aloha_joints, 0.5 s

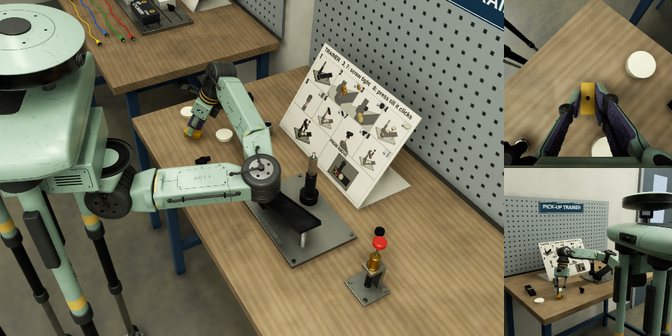R joints 9 92 -76 115 -64 84 -45, 418 372 36, -38 19 -91, 44 90 0, 23. Torso joints 603. Base. Camera 469 -876 1037, 8 72 -69, 99 -10 1
[0.148, 1.601, -1.328, 2.015, -1.125, 1.465, -0.792, 0.19, 0.603, 0.000, 0.000, 0.000]

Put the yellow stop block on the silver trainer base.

[0.311, 1.672, -1.230, 2.100, -1.077, 1.429, -0.542, 0.12, 0.603, 0.000, 0.000, 0.000]
